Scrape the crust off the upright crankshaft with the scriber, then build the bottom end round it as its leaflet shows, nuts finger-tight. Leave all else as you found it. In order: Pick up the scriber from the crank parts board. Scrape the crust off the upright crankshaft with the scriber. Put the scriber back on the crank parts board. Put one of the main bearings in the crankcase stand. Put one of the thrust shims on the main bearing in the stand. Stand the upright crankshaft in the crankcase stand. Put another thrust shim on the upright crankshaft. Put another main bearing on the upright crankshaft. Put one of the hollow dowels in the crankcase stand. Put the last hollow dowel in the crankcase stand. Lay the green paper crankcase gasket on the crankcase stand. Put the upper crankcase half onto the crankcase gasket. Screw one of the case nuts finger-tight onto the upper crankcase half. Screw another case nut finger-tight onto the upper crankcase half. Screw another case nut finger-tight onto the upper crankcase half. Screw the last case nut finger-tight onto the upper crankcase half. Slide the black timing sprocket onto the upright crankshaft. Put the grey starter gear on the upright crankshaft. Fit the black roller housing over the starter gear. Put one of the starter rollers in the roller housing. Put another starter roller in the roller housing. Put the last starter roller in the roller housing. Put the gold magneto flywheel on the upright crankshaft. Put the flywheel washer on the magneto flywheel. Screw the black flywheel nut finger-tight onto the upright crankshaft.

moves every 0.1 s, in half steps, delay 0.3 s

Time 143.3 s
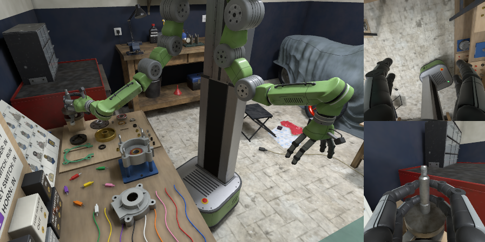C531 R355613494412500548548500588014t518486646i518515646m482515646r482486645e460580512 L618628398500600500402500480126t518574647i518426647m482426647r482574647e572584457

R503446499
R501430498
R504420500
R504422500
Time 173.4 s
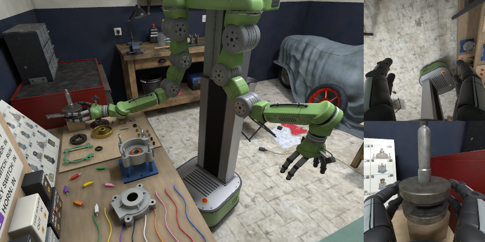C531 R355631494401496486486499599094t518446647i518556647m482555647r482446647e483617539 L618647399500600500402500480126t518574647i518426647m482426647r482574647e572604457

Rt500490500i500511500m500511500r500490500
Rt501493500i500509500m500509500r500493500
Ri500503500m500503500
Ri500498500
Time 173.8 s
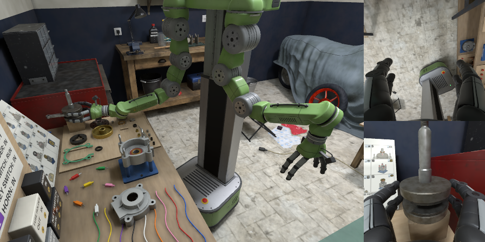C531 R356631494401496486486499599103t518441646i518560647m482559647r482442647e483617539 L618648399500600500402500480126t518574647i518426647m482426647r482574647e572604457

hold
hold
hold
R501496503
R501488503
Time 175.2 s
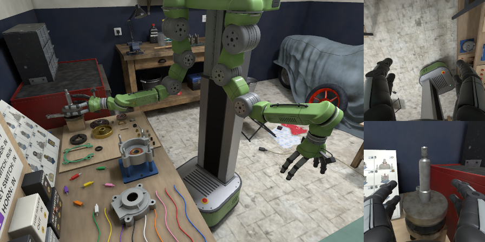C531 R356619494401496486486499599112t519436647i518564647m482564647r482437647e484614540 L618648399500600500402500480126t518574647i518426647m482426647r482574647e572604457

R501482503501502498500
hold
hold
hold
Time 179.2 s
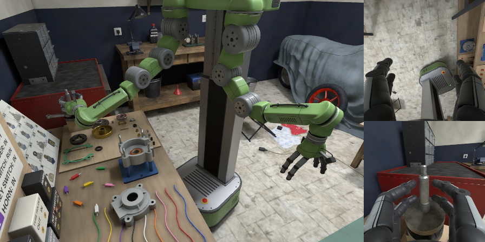C531 R355613493435500576576500565029t519478647i518522647m482522647r482478647e446586497 L618648398500600500402500480126t518574647i518426647m482426647r482574647e572604457

Rt500501500i500495500m500499500r500505500
Rt500507497i500490496m500489496r500510496
Rt500518492i500475488m500474487r500525488
Rt500527485i500463477m500462476r500537477
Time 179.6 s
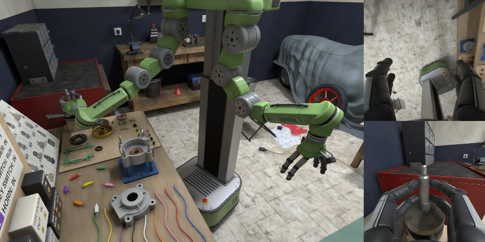C531 R355613493435500576576500565019t519483647i518517647m482517647r482483647e446586497 L618648398500600500402500480126t518574647i518426647m482426647r482574647e572604457

Rt500528484i500461475m500461475r500538476
Rt500527485i500462476m500461476r500537477
hold
hold
hold
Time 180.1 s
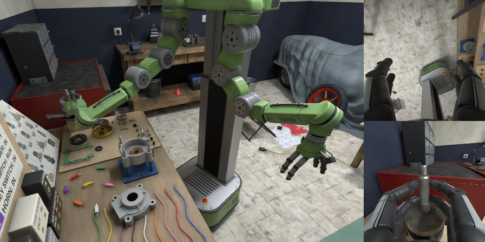C531 R355613493435500576576500565014t519485646i518515646m482515646r482485645e446586497 L618647398500600500402500480126t518574647i518426647m482426647r482574647e572604457

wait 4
R501494503
R501490503
R502486501
R502486501499496502500
R503486503499490502500
R505486504499484502500
R503486503501482503500
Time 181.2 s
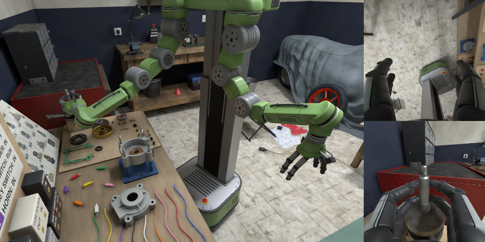C531 R355613493435501576576500565014t518485646i518515646m482515646r482485645e447586498 L618647398500600500402500480126t518574647i518426647m482426647r482574647e572604457

R503488503501478503500
R505488504501476503500
R507488505499474502500
R507488505499472502500
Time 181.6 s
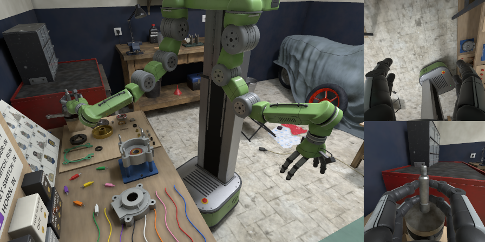C531 R355613493428501570570500572014t518485646i518515645m482515646r482485646e453593504 L617647399500600500402500480126t518574647i518426647m482426647r482574647e572604457

R507488505499468502500
R507488505501468503500
R506488507501468503500
R504488506499466502500
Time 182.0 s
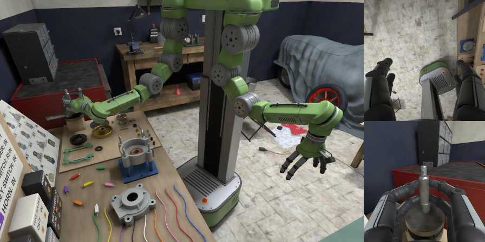C531 R355613494417501556556500583014t518485646i518515645m482515646r482485646e461600513 L617647399500600500402500480126t518574647i518426647m482426647r482574647e572604457

R504488506499466502500
R504488506499466502500
R504488506501466503500
R504488506499468502500
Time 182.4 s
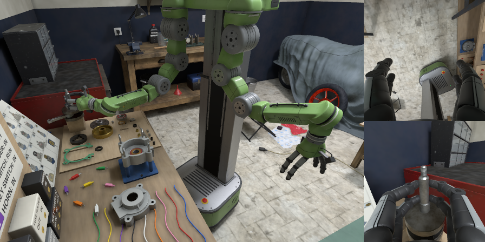C531 R355613494406501535535500594014t518485646i518515645m482515646r482485646e471606525 L617647399500600500402500480126t518574647i518426647m482426647r482574647e572604457

R504488506499468502500
R504488506499470502500
R504490506499470502500
R502490505499472502500
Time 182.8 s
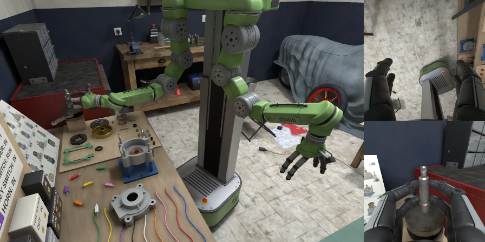C531 R355613494401501510510500599014t518485646i518514645m482514645r482485646e480608536 L617647399500600500402500480126t518574647i518426647m482426647r482574647e572604457

R504488506499474502500
R502490505499478502500
R503490503499480502500
R503490503499482502500
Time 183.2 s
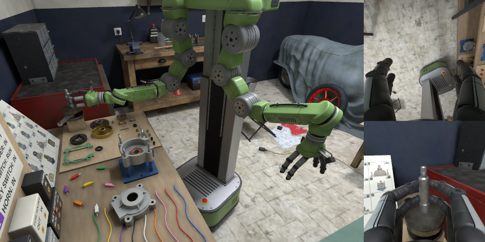C531 R355613494400501492492500600014t518485646i518514645m482514645r482485646e484608540 L617647399500600500402500480126t518574647i518426647m482426647r482574647e572604457

R503490503499488502500
hold
hold
R504492501
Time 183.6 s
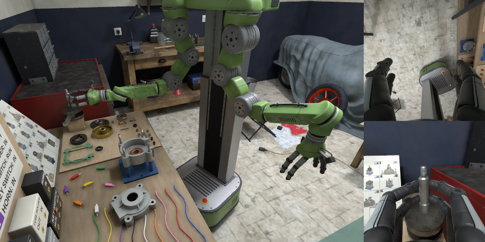C531 R355613494403501478478500597014t518485646i518514645m482514645r482485646e486607542 L617647399500600500402500480126t518574647i518426647m482426647r482574647e572604457

R504496501
R504500501
R504502501
hold
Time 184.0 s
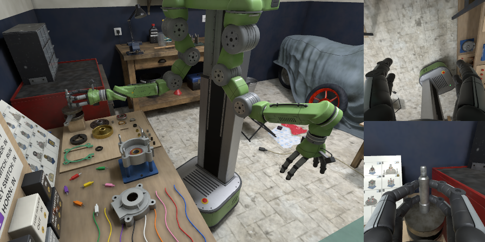C531 R355613495403500476476500597014t518485646i518514645m482514645r482485646e487607542 L617647399500600500402500480126t518574647i518426647m482426647r482574647e572604457

hold
Rt500521490i500471485m500470485r500530485
Rt500507497i500489496m500489496r500511496
Rt500499500i500500501m500500501r500499500
R502502501t500499500i500501500m500501500
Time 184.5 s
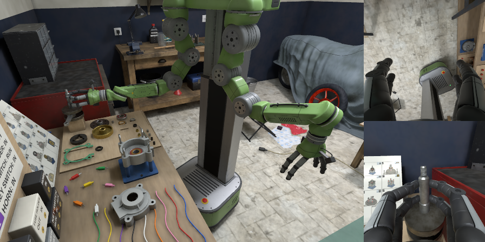C531 R355613495403500476476500597014t518485646i518515645m482515646r482485646e486608542 L618647399500600500402500480126t518574647i518426647m482426647r482574647e572604457

Rt500499500i500501500m500501500r500499500
Rt500498499i500501499m500501499r500499499
Rt500494500i500505500m500506500r500495500
Rt500493500i500509500m500509500r500492500
hold
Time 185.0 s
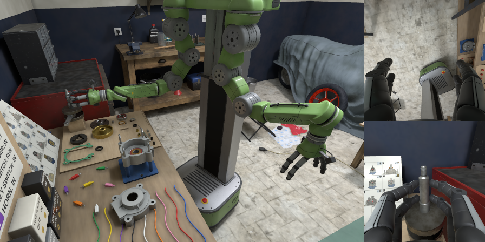C531 R356613495403500476476500597019t518482646i518517646m482517646r482482646e486608542 L618648399500600500402500480126t518574647i518426647m482426647r482574647e572604457

Rt500497500m500504500
Ri500501500
hold
hold
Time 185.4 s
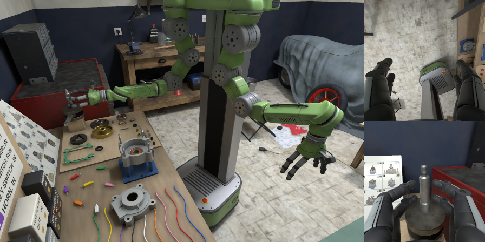C531 R356613494403500476476500597033t518476646i518525646m482525646r482476646e486608542 L618648399500600500402500480126t518574647i518426647m482426647r482574647e572604457

R500500500500508500500
R500500500500518500500
R501498498500526500500
R501498496500532500500
R501498496500536500500
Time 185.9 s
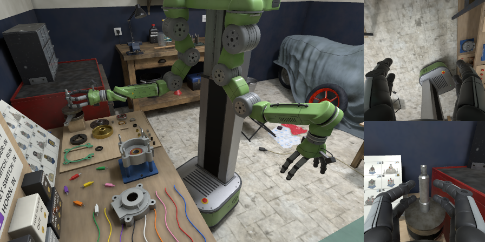C531 R356613494403500478478500597036t518474646i518526646m482526646r482474646e486608542 L618648399500600500402500480126t518574647i518426647m482426647r482574647e572604457

R501500496500540500500
R500500496498542499500
R498498493498544499500
R498500495501546498500
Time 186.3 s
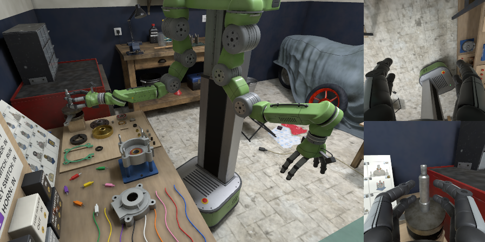C531 R356613494400500499499500600036t518474646i518526646m482526646r482474646e482610538 L618648399500600500402500480126t518574647i518426647m482426647r482574647e572604457

R498498495501546498500
R500498496500544500500
R499498497500540500500
R498500499499538497500
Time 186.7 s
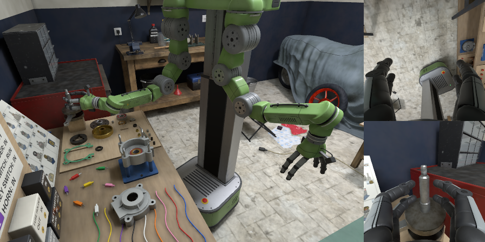C531 R356613494404500529529500596036t518474646i518526646m482526646r482474646e473608527 L618648398500600500402500480126t518574647i518426647m482426647r482574647e572604457

R496498499499536497500
R496498499498530499500
R498498499500524500500
R499500502500514500500
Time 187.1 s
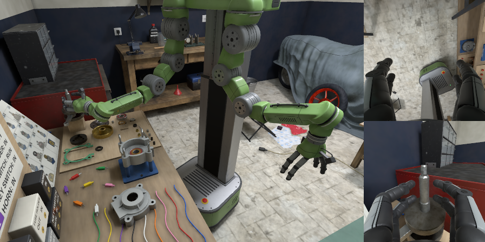C531 R356613493417500556556500583036t518474646i518526646m482526646r482474646e461601513 L618648398500600500402500480126t518574647i518426647m482426647r482574647e572604457

R501498503
hold
hold
Rt500501500i500498500m500498500r500502500
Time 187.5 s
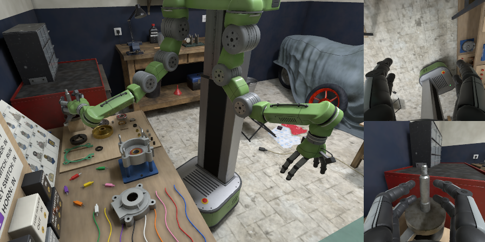C531 R355613493428499569569500572036t518474646i518526646m482526646r482474646e453593504 L618648398500600500402500480126t518574647i518426647m482426647r482574647e572604457

R499500504t500504500i500496500m500496500r500504500
Rm500496500
R500498504t500504500i500496500m500496500r500504500
Rt500504500i500496500m500496500r500504500
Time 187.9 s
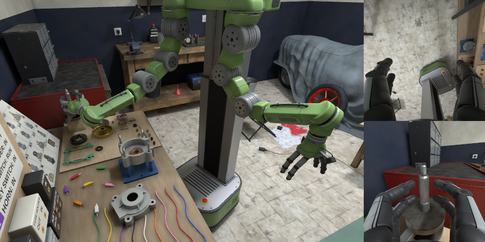C531 R356613493428500569569500572035t518474646i518525646m482526646r482474646e453593504 L618648399500600500402500480126t518574647i518426647m482426647r482574647e572604457

Rm500496500r500504500
Rt500503501i500496501m500496501r500504501
Rt500504501i500496501m500496501r500504501
Rt500504500i500496500m500495500r500505500
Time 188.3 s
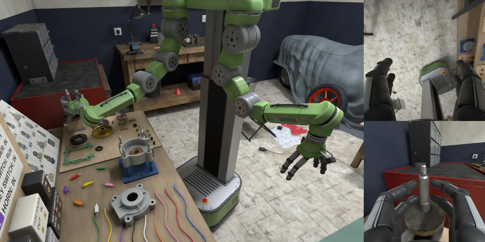C531 R355613493428500569569500572025t518480646i518521646m482521646r482479646e453594504 L618648398500600500402500480126t518574647i518426647m482426647r482574647e572604457

Rt500499500i500494500m500494500r500500499
R500492504t500507497i500490496m500490496r500510496
R500484504t500519492i500476488m500475488r500526488
R499476502t500529486i500465479m500464478r500539478
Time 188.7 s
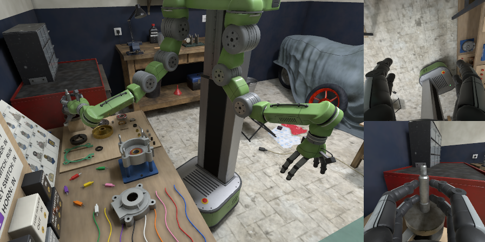C531 R355613493428500569569500572019t518483647i518517647m482517647r482483647e453594504 L618648398500600500402500480126t518574647i518426647m482426647r482574647e572604457

R500464500t500530484i500463477m500462476r500541475
R502448501499500502500i500462476m500462475
R504432501
R506420502
